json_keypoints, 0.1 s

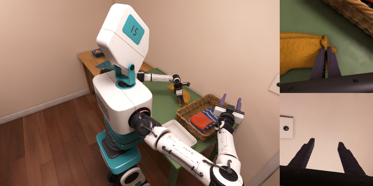R 589 -277 372, 89 45 0, -45 89 0, 64. L 658 109 20, 26 -23 -94, -67 -74 -1, 6. Base. Camera -200 -594 944, 40 68 -61, 85 -52 -2
{"right": {"points": [481.8, -331.4, 372.0, 607.8, -314.6, 371.6, 570.0, -239.9, 371.5]}, "left": {"points": [626.9, 136.2, 132.5, 649.3, 99.2, 19.8, 667.1, 118.7, 20.0]}, "base": [0.0, 0.0, 0.000]}

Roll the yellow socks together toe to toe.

{"right": {"points": [482.0, -331.4, 371.9, 608.0, -314.6, 371.5, 570.3, -239.9, 371.4]}, "left": {"points": [632.6, 140.0, 165.6, 654.8, 103.2, 52.8, 672.1, 122.2, 53.0]}, "base": [0.0, -0.1, 0.000]}
